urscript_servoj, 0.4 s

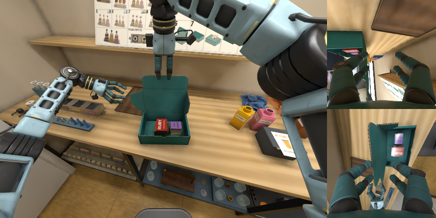R joints 123 3 -92 56 108 -101 -124, 530 -2 318, 21 -1 -98, -98 4 -21, 38, tips 19 -28 131, 19 27 131, -19 27 131, -19 -27 131. L joints 64 42 -40 63 -72 84 18, 614 221 151, 20 -80 -57, 98 16 11, 57, tips 19 37 131, 19 -36 131, -19 -37 131, -19 37 131. Torso joints 569. Base. Head 0 43. Camera 137 2 495, 73 0 -68, 0 -100 0
servoj([2.1515, 0.0595, -1.6085, 0.9707, 1.8792, -1.7687, -2.1688]) # right
rq_move(168) # right
set_thumb([0.019, -0.028, 0.131]) # right
set_index([0.019, 0.027, 0.131]) # right
set_middle([-0.019, 0.027, 0.131]) # right
set_ring([-0.019, -0.027, 0.131]) # right
servoj([1.1167, 0.7396, -0.6958, 1.1001, -1.2593, 1.4611, 0.3191]) # left
rq_move(125) # left
set_thumb([0.019, 0.037, 0.131]) # left
set_index([0.019, -0.036, 0.131]) # left
set_middle([-0.019, -0.037, 0.131]) # left
set_ring([-0.019, 0.037, 0.131]) # left
set_torso([0.569])
set_base([0.000, 0.000, 0.0000])
set_head([-0.0019, 0.7501])

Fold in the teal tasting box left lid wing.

servoj([2.1330, -0.0004, -1.6185, 0.8166, 1.8169, -1.7454, -2.2826]) # right
rq_move(162) # right
set_index([0.019, 0.028, 0.131]) # right
set_middle([-0.019, 0.029, 0.131]) # right
set_ring([-0.019, -0.029, 0.131]) # right
servoj([1.1185, 0.7251, -0.7020, 1.1067, -1.2645, 1.4461, 0.3316]) # left
rq_move(123) # left
set_thumb([0.019, 0.038, 0.131]) # left
set_index([0.019, -0.037, 0.131]) # left
set_base([0.000, 0.000, 0.0001])
